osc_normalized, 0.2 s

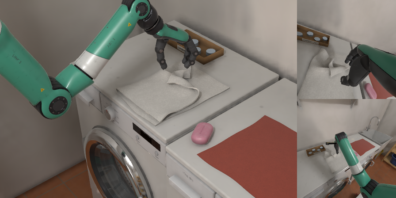R 700 -34 131, 1 0 -100, 91 -42 1, 55, tips 21 20 153, 30 96 154, 6 96 154. Camera -152 -1028 962, 48 64 -60, 79 -62 -4

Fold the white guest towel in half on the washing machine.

[-0.012, 0.004, -0.007, -0.032, -0.076, 0.025, 0.08, 0.000, 0.000, 0.000, 0.000, 0.000, 0.000, 0.000, 0.000, 0.000]
